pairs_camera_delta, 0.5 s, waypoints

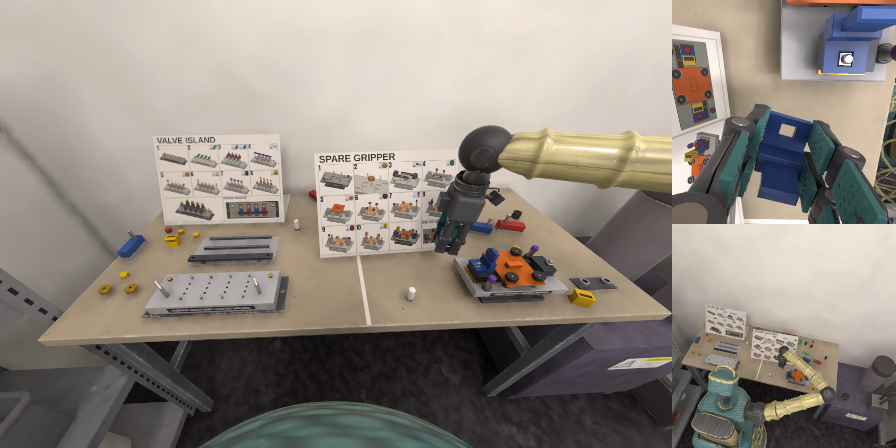R 277 43 563, 0 78 63, -23 61 -76, 36. Base. Camera 502, 0 -78 -63

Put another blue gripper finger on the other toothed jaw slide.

position x=-2 y=-1 z=+0 rotation rx=-0.1 ry=+0.1 rz=-0.2 grip=-10 | base forward=+0 left=+0 turn_left=-1.8
